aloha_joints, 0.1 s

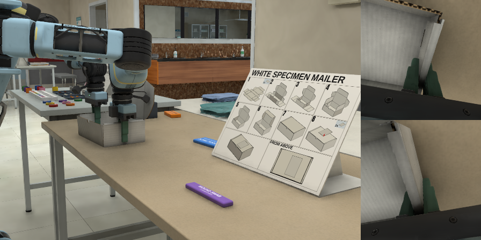R joints 111 25 -106 100 83 -73 77, 468 -91 23, 0 0 -100, 0 -100 0, 9. L joints 128 28 -125 105 -86 59 -108, 469 144 44, 0 0 -100, 1 100 0, 8. Torso joints 422. Base. Camera -138 -1355 331, 54 82 -17, 83 -55 0
[2.236, 0.490, -2.190, 1.839, -1.496, 1.031, -1.881, 0.08, 1.930, 0.443, -1.847, 1.748, 1.443, -1.281, 1.337, 0.08, 0.422, 0.000, 0.000, 0.000]

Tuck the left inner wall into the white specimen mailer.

[2.230, 0.486, -2.191, 1.832, -1.499, 1.028, -1.883, 0.07, 1.923, 0.446, -1.850, 1.743, 1.443, -1.273, 1.330, 0.06, 0.422, 0.000, 0.000, 0.000]
